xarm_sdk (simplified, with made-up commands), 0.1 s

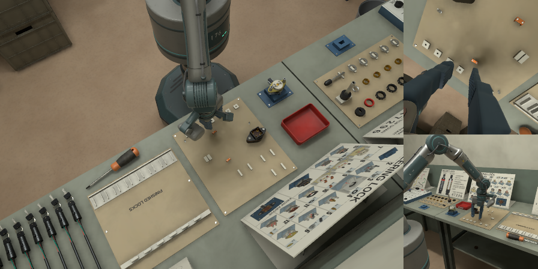R 445 -354 42, -7 14 -99, 9 -99 -14, 36. Camera 792 -682 964, -33 28 -90, 72 69 -5
arm.set_servo_cartesian([445.2, -354.0, 42.1, -171.8, 3.1, 5.9])
arm.set_gripper_position(340)

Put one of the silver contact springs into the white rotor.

arm.set_servo_cartesian([441.2, -362.1, 43.4, -170.1, 7.5, 28.0])
